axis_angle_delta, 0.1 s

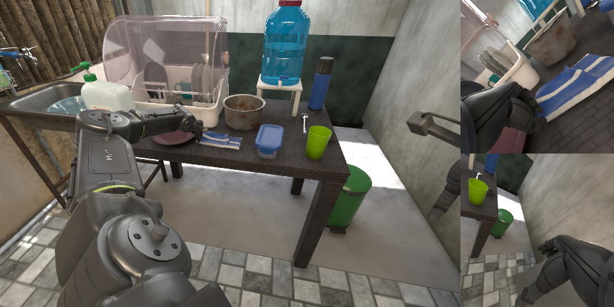R 499 70 254, 0 0 -100, 100 0 0, 81, tips 13 -10 103, 18 89 104, 3 90 105, -11 90 102, -24 88 86. L 412 767 27, 12 13 -98, -69 -70 -18, 2, tips 12 -29 105, 14 -50 106, 5 -37 62, -8 -34 55, -18 -33 50. Camera 101 75 504, 45 67 -60, 83 -56 0

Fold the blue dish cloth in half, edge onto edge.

right position: 0.0 0.0 0.0
left position: 0.0 0.1 -0.5; rotation: -0.73 0.68 -0.04 6.5; gripper: 1.5; thumb: 0.0 0.9 0.0; index: -0.1 -0.9 -0.1; middle: 0.0 0.0 0.0; ring: 0.0 0.0 0.0; little: 0.0 0.0 0.0
